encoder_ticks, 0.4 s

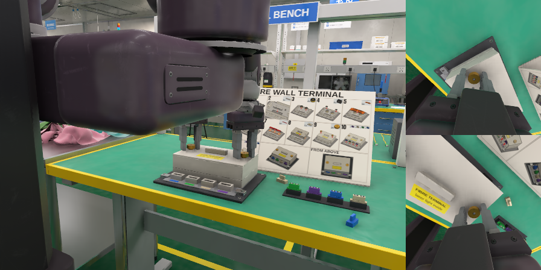R joints -13 53 25 76 0 26 -36, 489 -89 89, -1 0 -100, 76 -65 0, 35. L joints -14 50 30 73 -1 27 64, 489 88 88, 0 1 -100, 76 -65 0, 35. Torso joints 802. Base. Camera -259 -345 308, 87 45 -21, 46 -89 2
1899,2646,2332,2916,2047,2348,1634,35,1893,2620,2392,2874,2036,2353,2774,35,802,0,0,2048

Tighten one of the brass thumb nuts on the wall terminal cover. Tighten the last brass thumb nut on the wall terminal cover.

1897,2645,2334,2915,2039,2344,1068,35,1892,2626,2392,2864,2033,2359,3356,35,801,0,0,2048
